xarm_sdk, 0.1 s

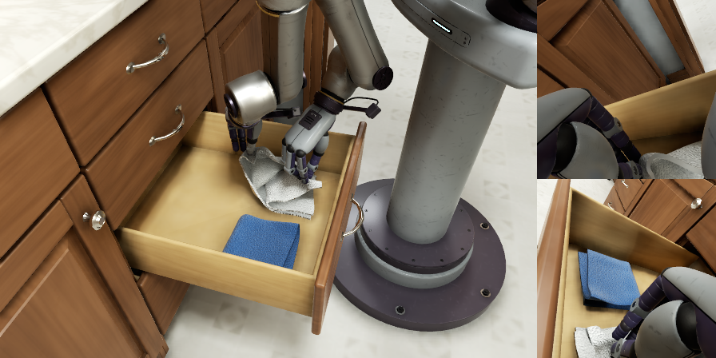R 355 45 457, 5 2 -100, 89 44 6, 0, tips 17 42 137, 23 58 139, 6 57 138, -12 53 134. L 460 -54 482, 5 -5 -100, 2 100 -5, 0, tips 18 -41 136, 23 -57 138, 6 -56 140, -12 -53 134. Camera 559 676 1097, -14 -70 -70, -97 23 -4
right.set_servo_cartesian([354.9, 45.2, 456.7, 176.7, 0.1, 116.3])
right.set_gripper_position(0)
right.move_thumb(17.2, 41.7, 137.3)
right.move_index(22.9, 57.7, 138.7)
right.move_middle(5.5, 56.5, 138.4)
right.move_ring(-11.9, 52.6, 133.9)
left.set_servo_cartesian([460.0, -54.4, 481.8, -177.2, 2.7, 179.1])
left.set_gripper_position(0)
left.move_thumb(17.7, -40.7, 136.4)
left.move_index(22.9, -57.3, 138.0)
left.move_middle(5.5, -56.1, 139.7)
left.move_ring(-11.9, -53.0, 133.8)

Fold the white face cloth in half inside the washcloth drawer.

right.set_servo_cartesian([350.0, 47.7, 505.7, 177.2, 2.1, 123.3])
right.move_thumb(20.9, 76.7, 120.7)
right.move_index(20.9, 36.8, 128.8)
right.move_middle(5.5, 46.0, 132.6)
right.move_ring(-11.8, 52.7, 134.0)
left.set_servo_cartesian([476.3, -56.3, 522.9, -176.2, 3.3, 181.7])
left.move_thumb(20.8, -71.6, 122.0)
left.move_index(21.0, -38.7, 129.5)
left.move_middle(5.5, -42.5, 132.4)
left.move_ring(-12.1, -52.9, 133.8)
